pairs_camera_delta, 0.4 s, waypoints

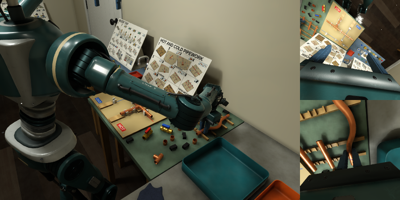R 250 137 951, -1 82 57, 57 48 -67, 14. L -184 -411 882, -1 82 58, -85 -30 42, 110. Base. Camera 683, 1 -82 -58

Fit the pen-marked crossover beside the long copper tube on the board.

R: position x=-1 y=-13 z=-10 rotation rx=+0.1 ry=+0.0 rz=-0.1 grip=-14 | L: position x=-1 y=+10 z=+17 rotation rx=+0.1 ry=-6.5 rz=-4.5 grip=-8 | base forward=+0 left=+0 turn_left=+0.0
